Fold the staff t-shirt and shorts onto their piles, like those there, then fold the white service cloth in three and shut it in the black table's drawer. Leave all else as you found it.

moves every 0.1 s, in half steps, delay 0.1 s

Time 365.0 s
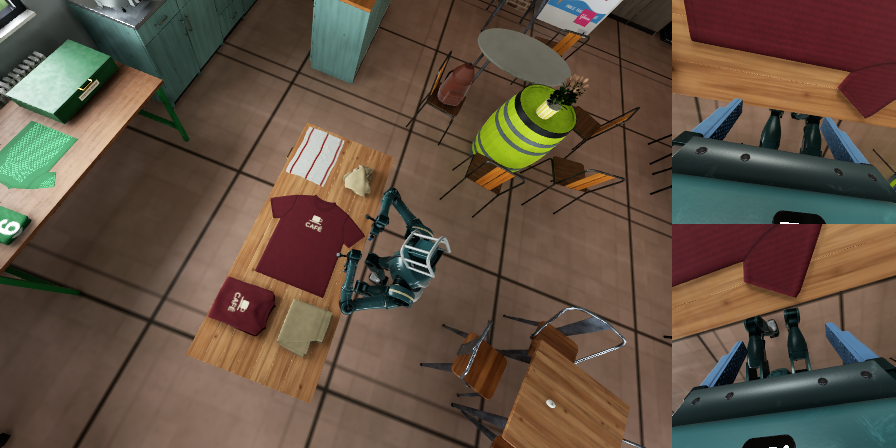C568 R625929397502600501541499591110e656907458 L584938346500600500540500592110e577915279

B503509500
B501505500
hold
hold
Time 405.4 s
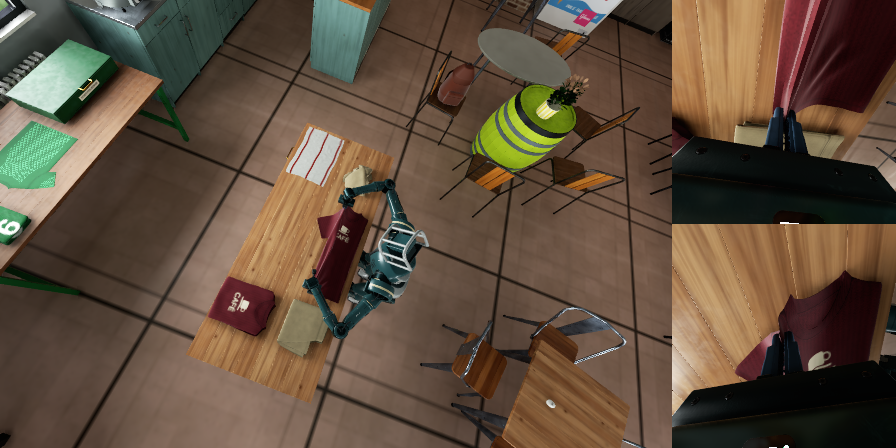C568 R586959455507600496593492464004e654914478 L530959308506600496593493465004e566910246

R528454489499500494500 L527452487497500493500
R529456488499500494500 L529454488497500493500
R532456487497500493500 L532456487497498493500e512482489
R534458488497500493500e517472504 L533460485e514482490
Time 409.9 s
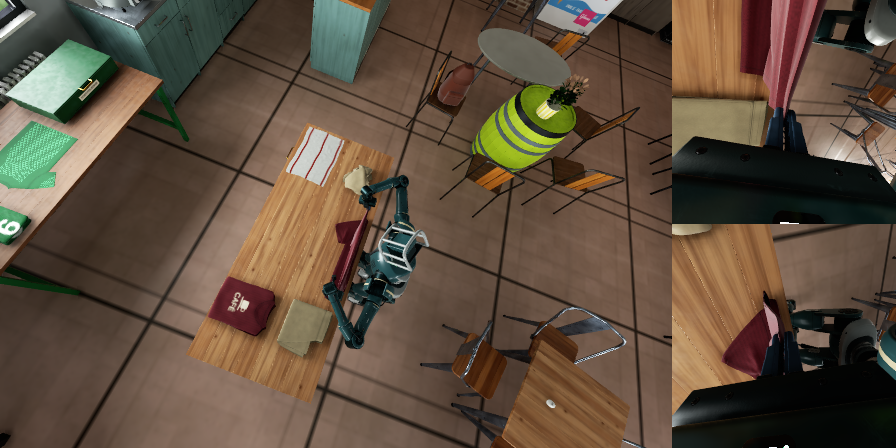C568 R621933442532594486587466466004e671898479 L564932293532594487588466467004e582893234

R477532509495500492500 L477530509496500491500e475500517
R477534509497500493500 L479532508496500491500e477498518
R479534510498500492500 L480534509497500493500e480490520
R480534509498500492500 L480534509497500493500e480490520
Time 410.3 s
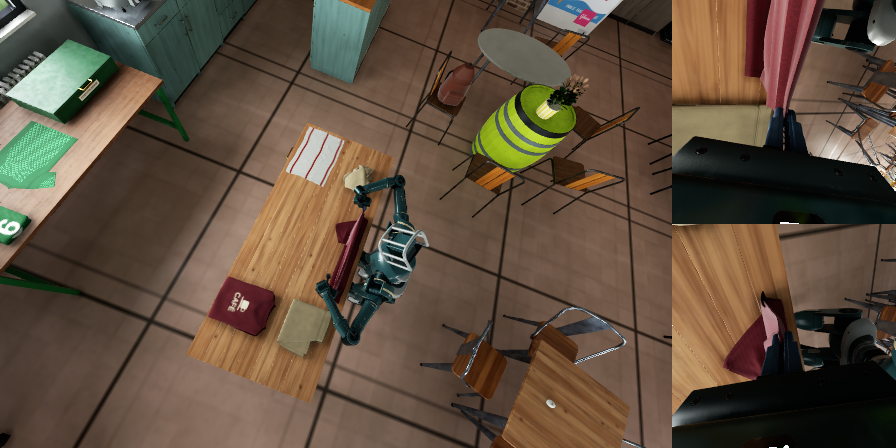C568 R615940444537591484585459467004e665899479 L559939295538591484585459468004e577893238

R480534509497500493500 L480534509495500492500
R480532509495500492500 L479534508495500492500
R480534509496500491500 L479534508497500493500e474508522
R479534508498500492500 L479534508497500493500e474512522
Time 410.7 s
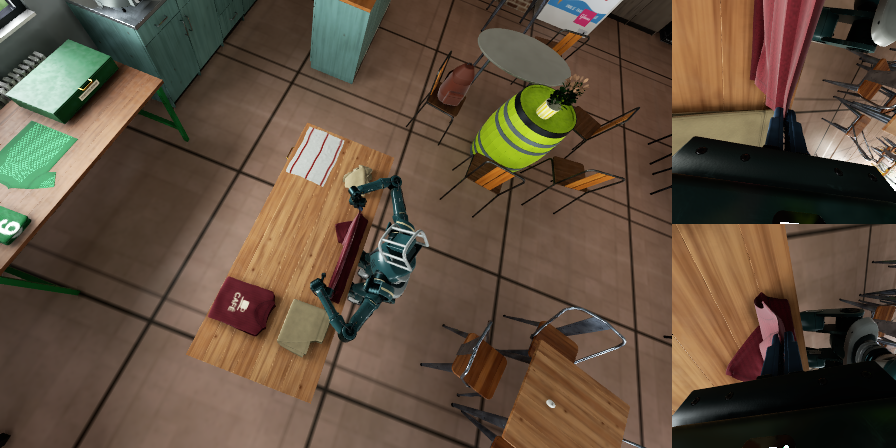C568 R611947446543588481582453468004e660902479 L554946297543589482583454469004e572891244

R479534508497500493500e474500496 L479534508498500492500
R480534509497500493500e469490492 L479532508498500492500
R480532509497500493500 L480532509495500492500
R480532509498500492500 L480534509495500492500
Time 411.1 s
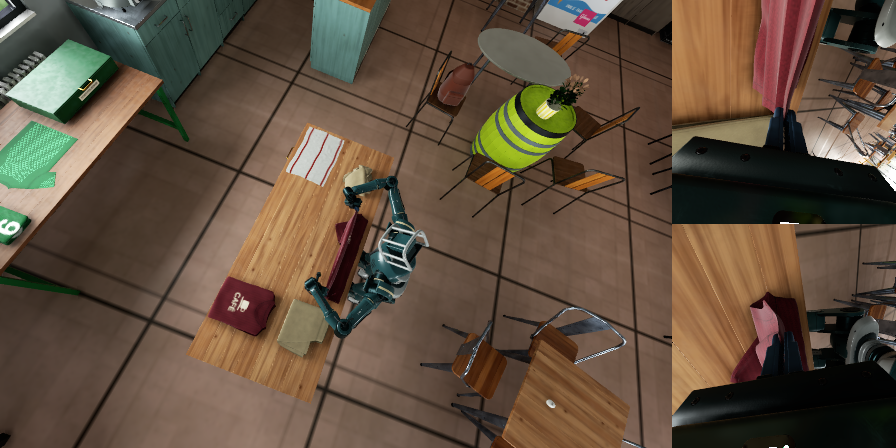C568 R607955448548585479579447469004e653902477 L550954299548586481580448470004e566892249

R477534509498500492500 L479532508497500493500
R476532511497500493500 L476530508497500493500
R476530511496498495500 L475530510
R474528512498498496500 L475530510498500496500
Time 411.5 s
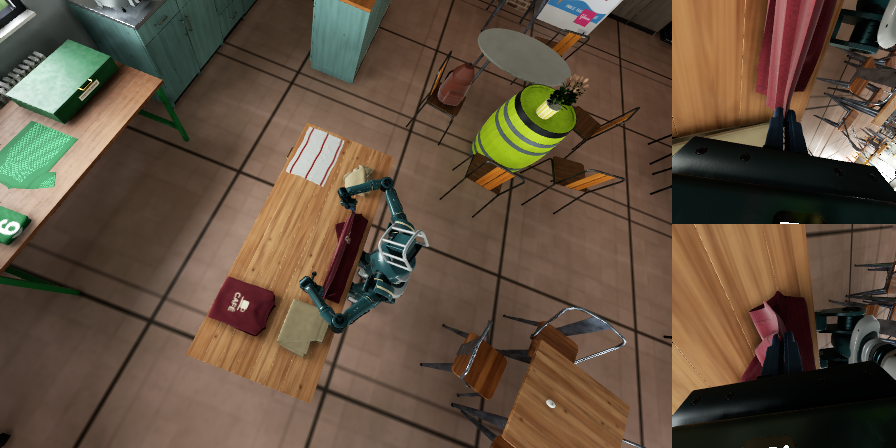C568 R602962449553582477576442470004e646904476 L545961300553582478577443471004e561893256

R472526511500500496500 L472528511498500496500
R471526512 L471526512
R470528514499500497500 L471526512499500497500e478524531
R471526512498500496500e461504483 L471524512499500497500e481524530
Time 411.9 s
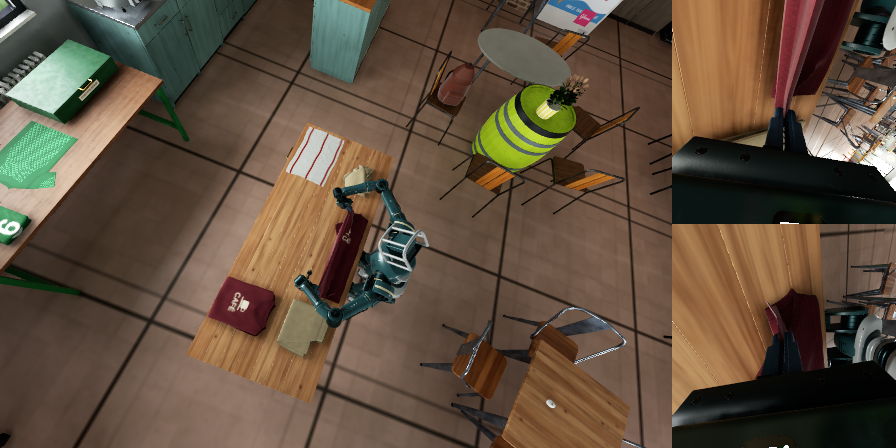C568 R596968452555580477574440471004e639907473 L539967303555580477575441472004e556896263

R472522511e462496481 L472522511499500497500
R476516511e472496485 L476516508498500499500
R483510508500500500500 L482512505498500499500
R490508505 L488508504
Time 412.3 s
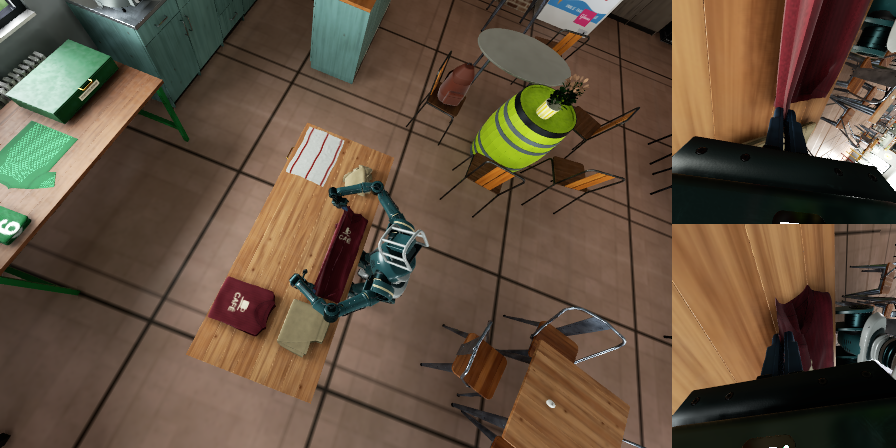C568 R590973454557579476573438472004e632908470 L533972305557579477574439473004e552900269

R493504503501500498500
hold
L500500500
hold
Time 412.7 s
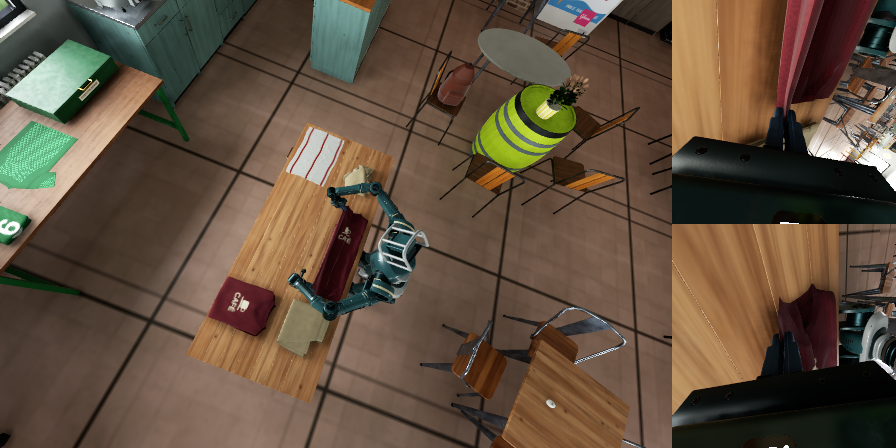C568 R588974455557578476573438471004e630908468 L531973306557579477574439473004e551901271

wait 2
R496502502498500499500 L494502501498500499500
R491506504 L488506504
R484512506499498497500 L481510507498500496500
R480514509498498496500 L477512509
